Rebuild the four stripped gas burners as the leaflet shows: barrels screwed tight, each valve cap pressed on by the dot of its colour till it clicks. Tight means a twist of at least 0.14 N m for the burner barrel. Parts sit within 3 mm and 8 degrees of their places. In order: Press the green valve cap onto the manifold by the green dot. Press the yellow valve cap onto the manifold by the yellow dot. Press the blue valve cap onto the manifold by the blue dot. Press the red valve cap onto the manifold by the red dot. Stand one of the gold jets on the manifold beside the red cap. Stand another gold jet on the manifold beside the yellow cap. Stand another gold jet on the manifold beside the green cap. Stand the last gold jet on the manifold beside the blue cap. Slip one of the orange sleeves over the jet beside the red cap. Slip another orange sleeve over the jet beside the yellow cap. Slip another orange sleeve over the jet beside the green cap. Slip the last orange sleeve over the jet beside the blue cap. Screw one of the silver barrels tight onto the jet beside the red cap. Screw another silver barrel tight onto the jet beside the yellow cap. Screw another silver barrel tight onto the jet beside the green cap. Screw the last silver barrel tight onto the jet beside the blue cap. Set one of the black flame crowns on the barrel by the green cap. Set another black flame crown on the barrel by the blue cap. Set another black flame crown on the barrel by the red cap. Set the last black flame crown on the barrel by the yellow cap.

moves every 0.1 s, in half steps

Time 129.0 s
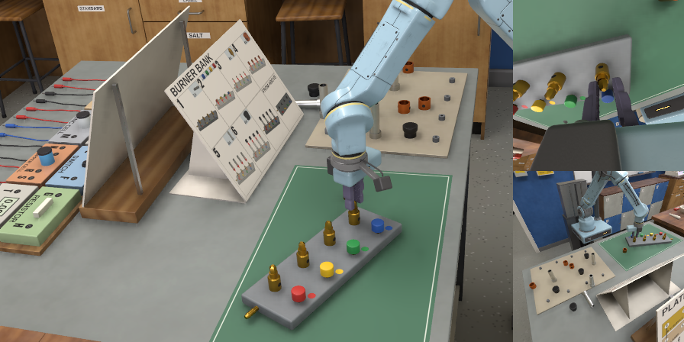C531 R524699536500600500568500574019e580592555

hold
hold
hold
R498498499
R495494497
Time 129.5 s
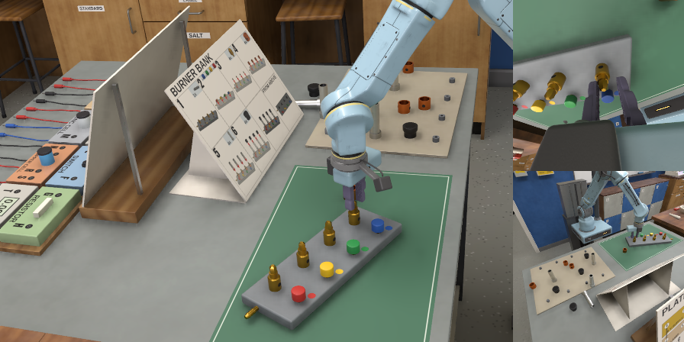C531 R524699536500600500568500574025e580592555

R495482497
R498470499500500500520
R502464511
R501464523500504500500
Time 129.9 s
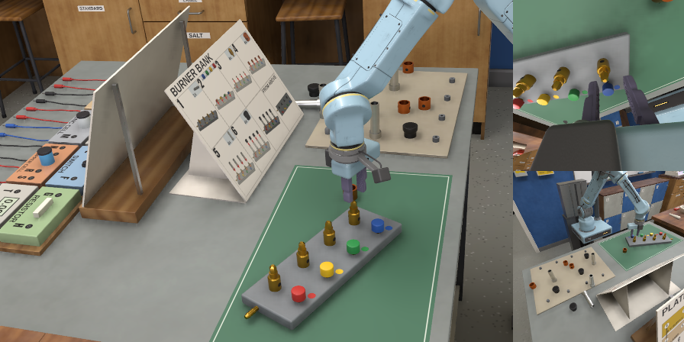C531 R524694536500600500568500574033e583589555

R500476524500516500500
R499490519500526500500
R499496522500532500500
R499496526500534500500e503496510
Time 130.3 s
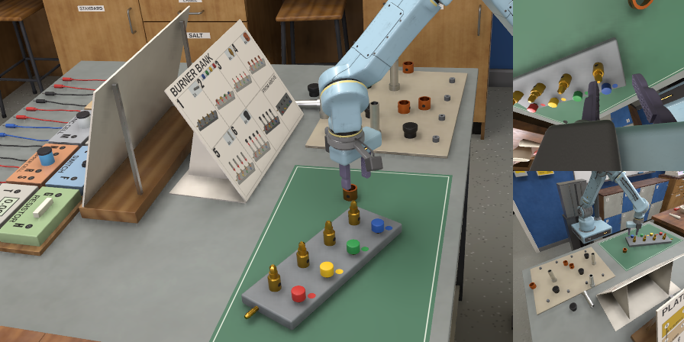C531 R524690541500600500577500564045e586588556

R499496529500536500500
R499498529500536500500
R499498532500534500500
R498498533500534500500
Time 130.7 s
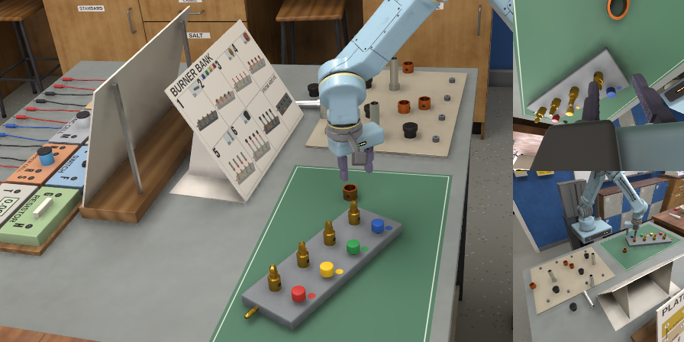C531 R523689548500600500593500537045e586587557

R497500535500536500500
R499502536500536500500
R499500536500534500500
R497500535500534500500
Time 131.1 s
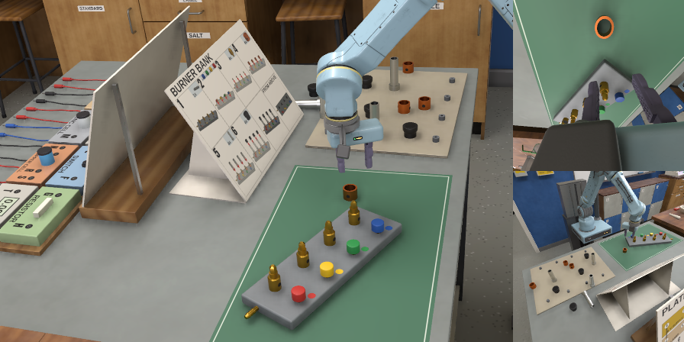C531 R523689556500600500599500511045e587587559

R497500532500536500500
R497502532500536500500
R499504529500534500500
R500508527500534500500
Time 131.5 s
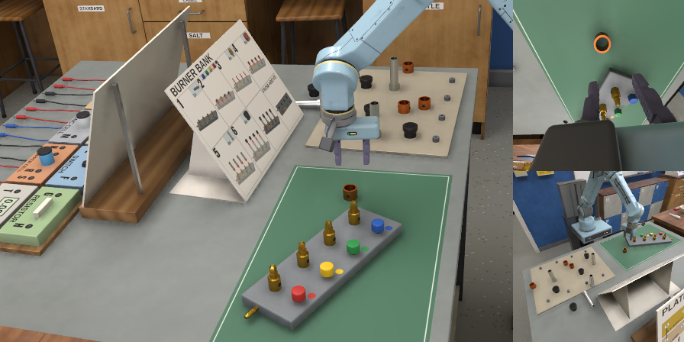C531 R522689563500600500599500484045e586587559

R499510522500534500500
R499512519500532500500
R501528523500520500500
R501546526
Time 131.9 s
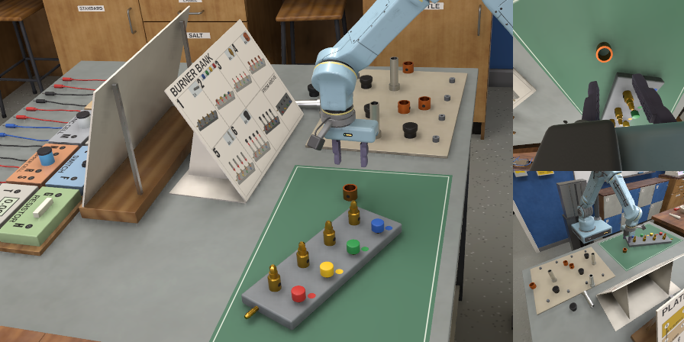C531 R522693568500600500593500463045e584589560

R500552517500502500500
R499546504
R499536502
R499528502
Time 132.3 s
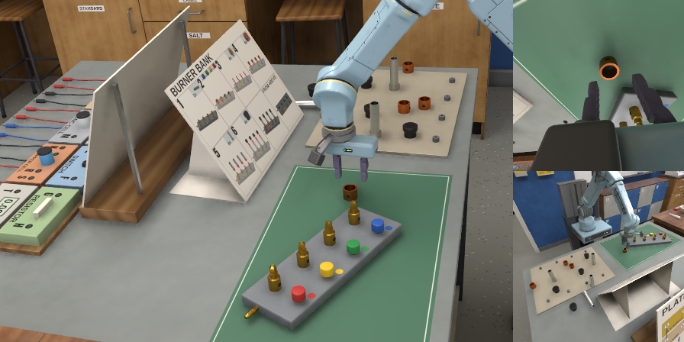C531 R522702570500600500593500462045e579594562

R500514500
hold
hold
R501506498e498504506
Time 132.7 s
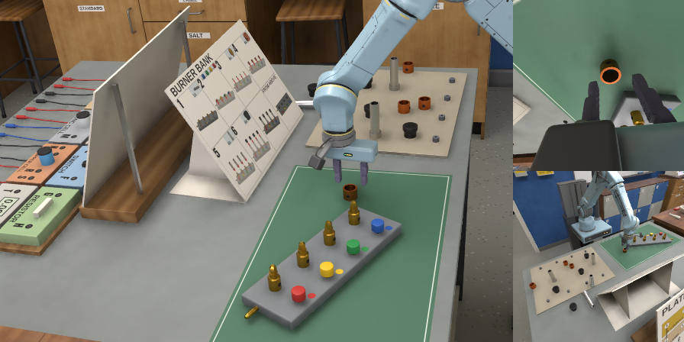C531 R522705570500600500593500462045e578594562

R502514497e495506506
R503518500
R502520501
R500520500
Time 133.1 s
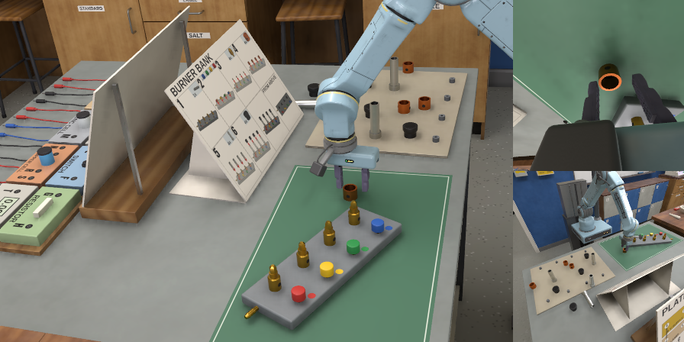C531 R523709570500600500593500462045e576596563

R498518499
R500514497
R500512500
R500506500
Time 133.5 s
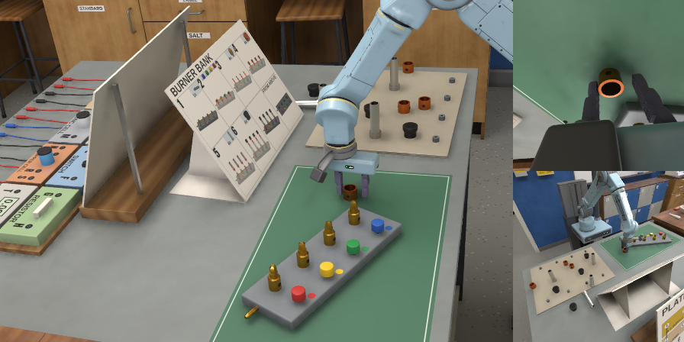C531 R523712569500600500593500462045e574598563

hold
R500500500500500500476
hold
hold
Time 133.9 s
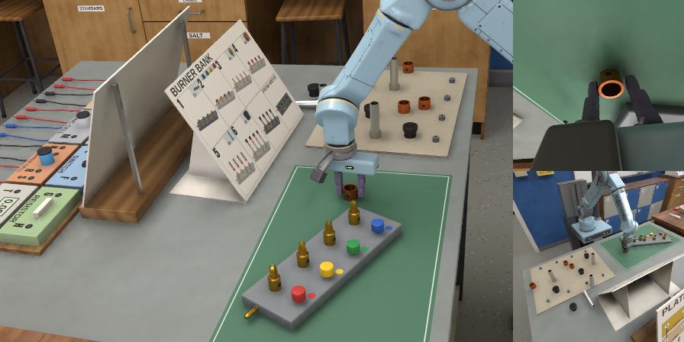C531 R523712569500600500593500462031e574598563

hold
hold
hold
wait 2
R500482500
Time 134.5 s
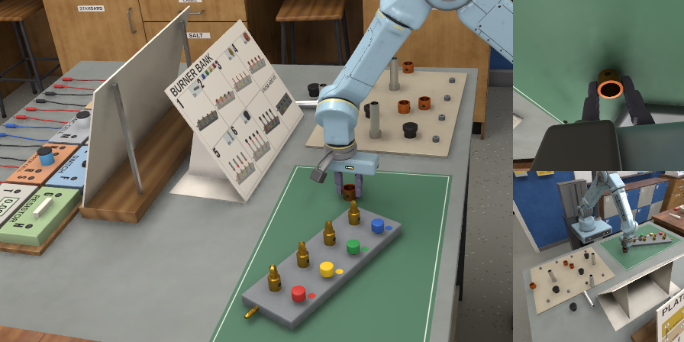C531 R523712569500600500593500462030e574598563

R500462500
R499446502
R497440500
R497428500
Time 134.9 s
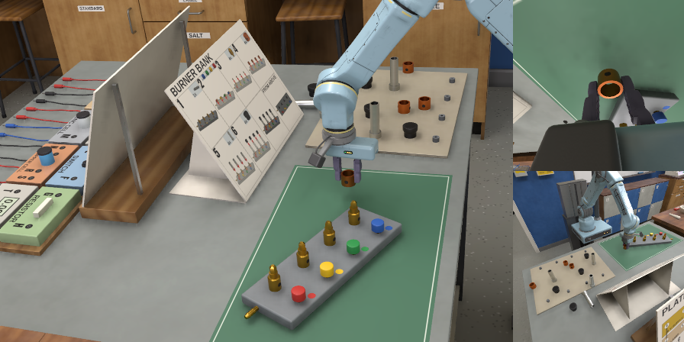C531 R522702570500600500593500462030e580593562

R496418495500498500500
R490424480500492500500
R481438462500484500500
R470464439500474500500
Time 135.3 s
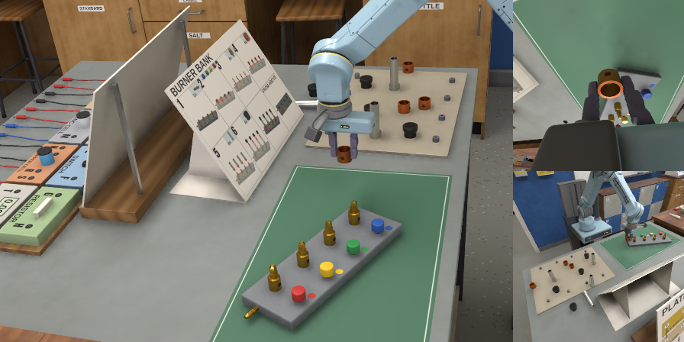C531 R520685565500600500595500468030e586587559

R463486424501466498500
R459500416501462498500e474520479
R459504416500462500500
R459502416499462502500
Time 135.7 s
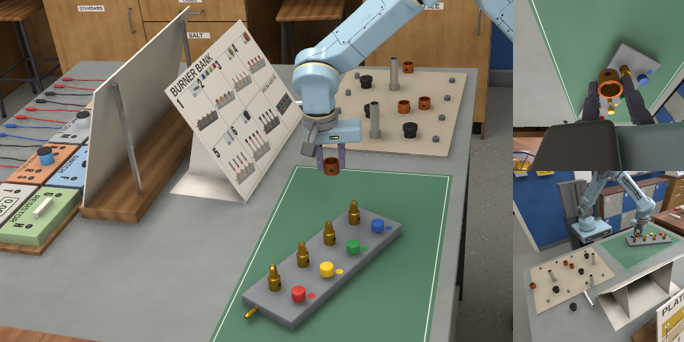C531 R512684548501600500600499495030e581591554

R459502414499464502500
R457500415500464500500
R457500415500462500500
R458500418500462500500
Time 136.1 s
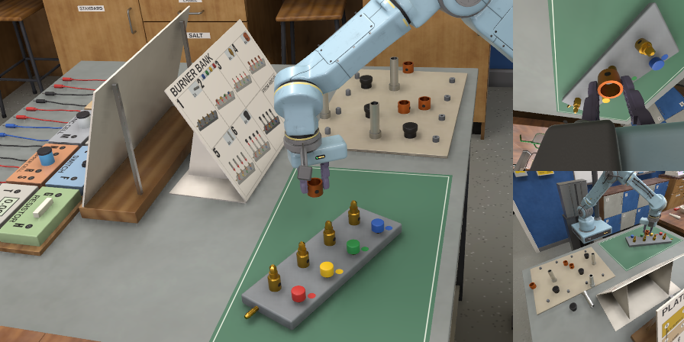C531 R502684529501600500597499523030e574598546

R456500417499462502500
R456500417499464502500
R457500415500464500500
R460502415500464500500
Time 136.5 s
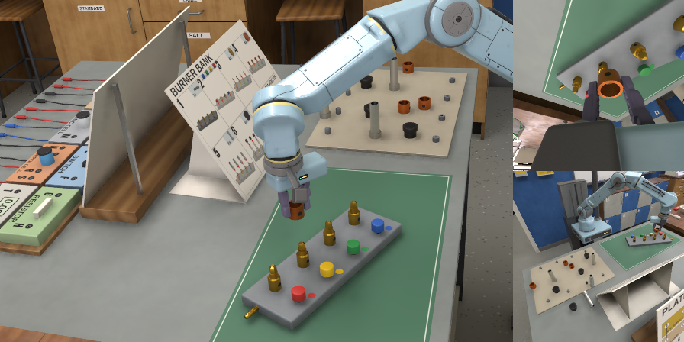C531 R493684511500600500587500550030e566608537

R459506416500464500500
R463506422499464502500
R465512428499466502500
R475528450500478503500
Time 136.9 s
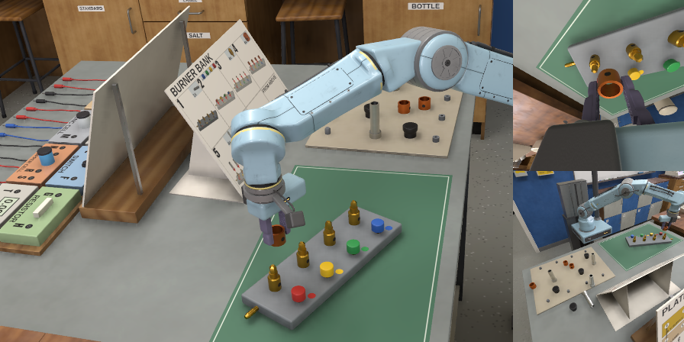C531 R485685494500600500570500571030e559623526

R483546468500490500500
R492550487500496500500
R497546498
R500534500
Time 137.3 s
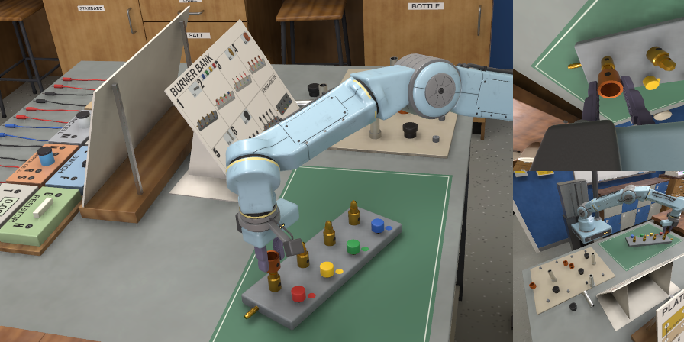C531 R482695489500600500567500575030e556631523

R500522500
R500512500
hold
hold
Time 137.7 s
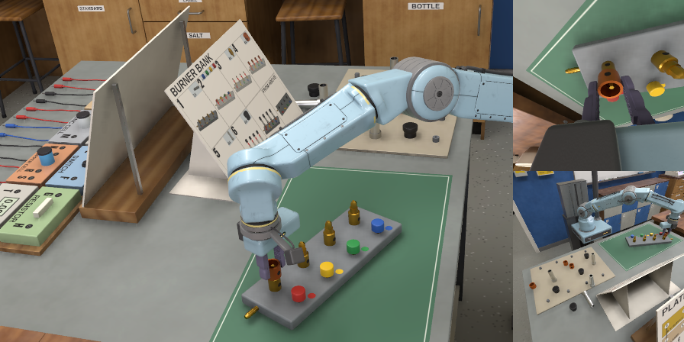C531 R482699489500600500567500574030e555632523

hold
R500500503
R500504503
R502506501
R500506500
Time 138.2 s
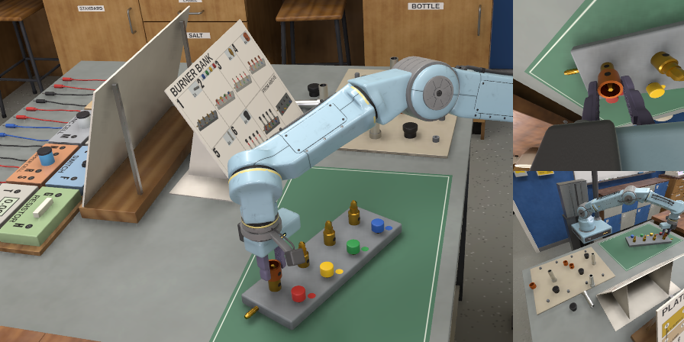C531 R483700490500600500567500574030e555632523

R500504500
R500504500
R500504500
R500506500
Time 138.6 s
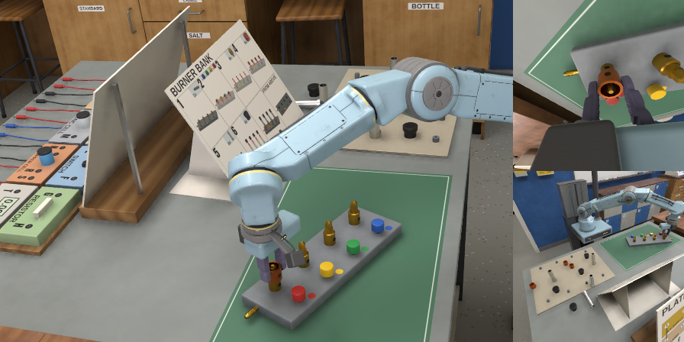C531 R482701490500600500567500574030e555632523

hold
hold
hold
R500504500
R500510500
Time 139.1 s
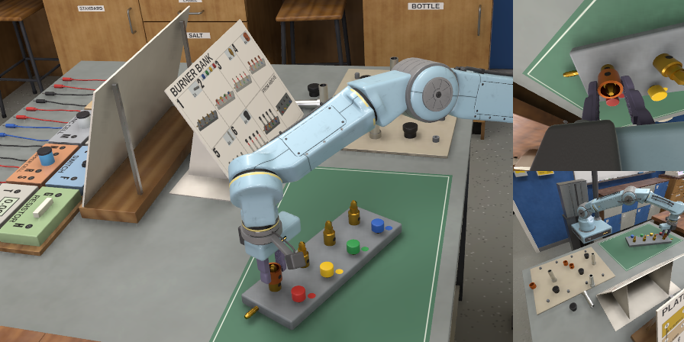C531 R482702490500600500567500574030e555633523

R503516500
R503516500
R500516500
R500516500
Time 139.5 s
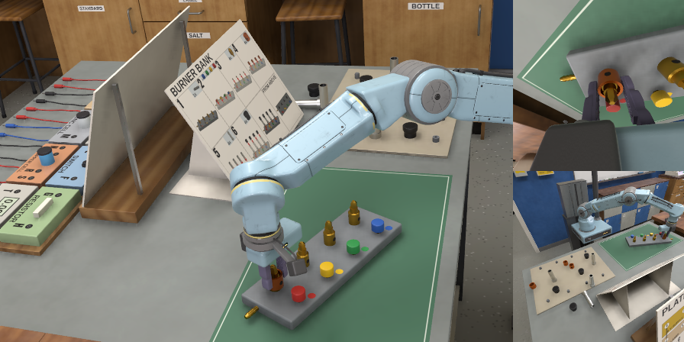C531 R483705490500600500567500574030e555634523

R500512500
R500508500
hold
hold
R500504500500500500515
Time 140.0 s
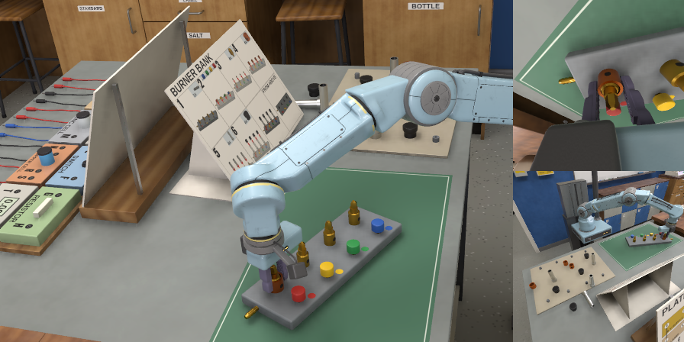C531 R483706490500600500567500574030e554634523

R500504500500500500514
R500502500
hold
hold
hold
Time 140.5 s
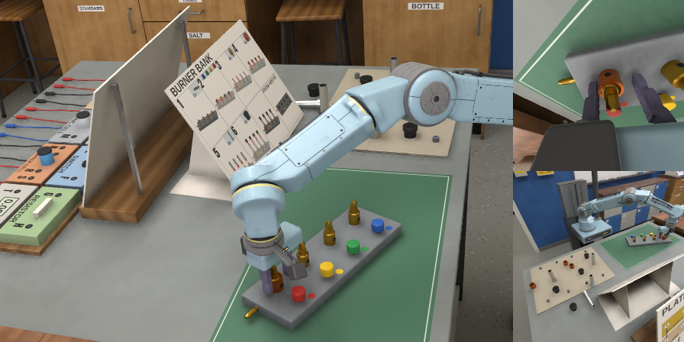C531 R483707490500600500567500574044e554635523

R498498499
R497496498
R497482498
R498464499
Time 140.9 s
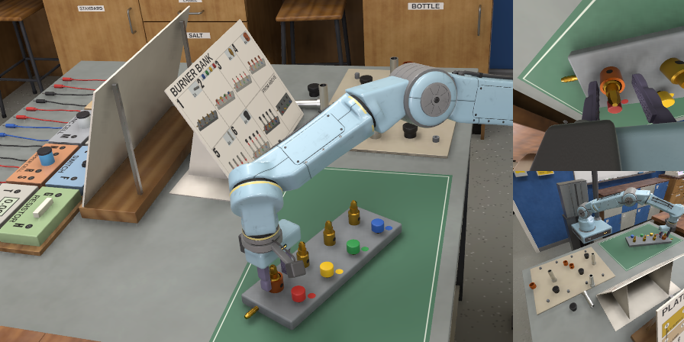C531 R482705489500600500567500574044e554635523

R503446500e505480506
R505438503
R510430517
R518428530
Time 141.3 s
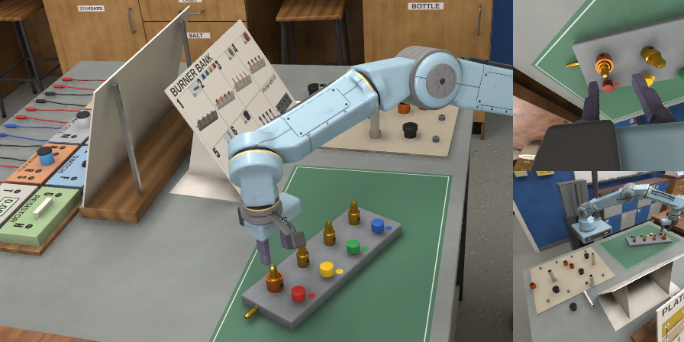C531 R484690492500600500567500574044e557628525

R529448555500498500500
R538476577
R545490589500498500500
R547494588500498500500
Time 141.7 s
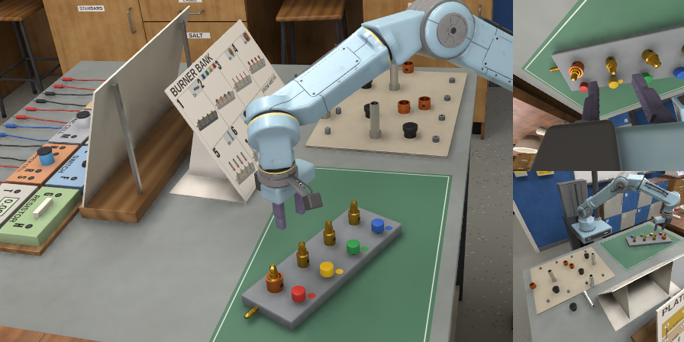C531 R492684508499600500566500575044e564611536

R548496591
R547500593501496498500
R548500591
R547500588e537460558
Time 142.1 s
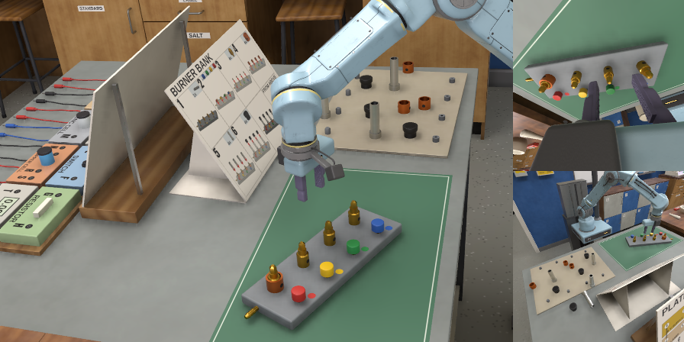C531 R502684526500600500564500577044e572599549

R546498590500498500500e537464558
R546498594
R546498590498498499500
R546498587501498498500
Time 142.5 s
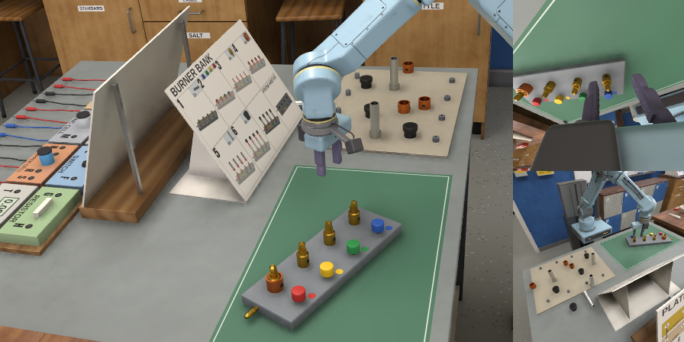C531 R513684548500600500563501578044e581592561

R548498591501498498500
R548498594500498500500
R546498594500498500500
R545498591
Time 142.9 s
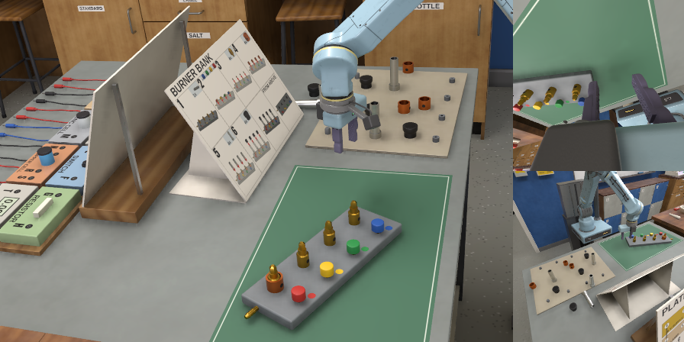C531 R523684568500600500562500579044e590587569

R546498590501498498500
R548500591500496500500
R546500590
R547500588500498500500
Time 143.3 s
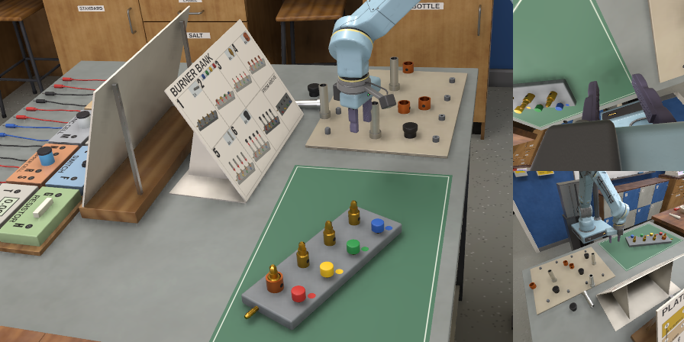C531 R534683588499600500560501580044e598584577

R548500591501498498500
R547498588501498498500e532496538
R548498591500498500500
R551500593500498500500
